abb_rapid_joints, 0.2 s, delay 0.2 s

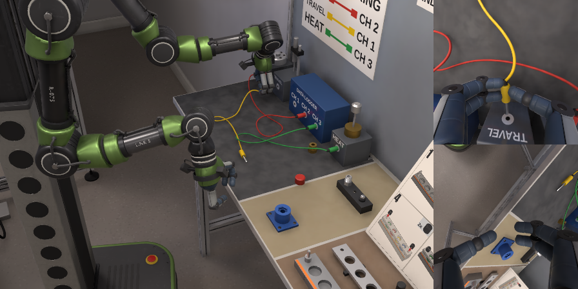R joints 3 -16 123 -20 -100 -66, 419 -236 71, 41 26 -87, 36 84 42, 26, tips 0 -22 130, 12 21 130, -12 21 130. L joints 4 24 72 -33 -99 -87, 601 299 39, 2 -13 -99, -20 97 -13, 6, tips 0 12 128, 12 -12 131, -12 -11 131. Torso joints 708. Base. Camera 321 -1239 989, 6 80 -60, 100 -9 -2
T_ROB_R: MoveAbsJ [3.2,-16.0,123.4,-19.6,-100.4,-66.2], vmax, fine, tool0;
T_ROB_R: g_MoveTo 26.2;
T_ROB_R: Set_thumb [0.0,-22.2,129.7];
T_ROB_R: Set_index [11.5,21.2,130.3];
T_ROB_R: Set_middle [-11.5,21.0,130.4];
T_ROB_L: MoveAbsJ [4.1,23.7,72.5,-32.6,-99.3,-87.2], vmax, fine, tool0;
T_ROB_L: g_MoveTo 6.3;
T_ROB_L: Set_thumb [0.0,12.0,127.6];
T_ROB_L: Set_index [11.5,-11.5,130.6];
T_ROB_L: Set_middle [-11.5,-11.4,130.5];
Set_torso [708.1];
Set_base [0.0,0.0,0.0];

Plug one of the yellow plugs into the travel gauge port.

T_ROB_R: g_MoveTo 26.4;
T_ROB_R: Set_thumb [0.0,-22.7,129.3];
T_ROB_R: Set_index [11.5,21.4,130.1];
T_ROB_R: Set_middle [-11.5,20.9,130.4];
T_ROB_L: MoveAbsJ [4.5,24.1,71.8,-32.1,-98.6,-88.3], vmax, fine, tool0;
T_ROB_L: g_MoveTo 0.0;
T_ROB_L: Set_thumb [0.0,5.5,124.1];
T_ROB_L: Set_index [11.5,-4.7,127.2];
T_ROB_L: Set_middle [-11.5,-4.4,127.2];
Set_base [0.0,0.2,0.0];
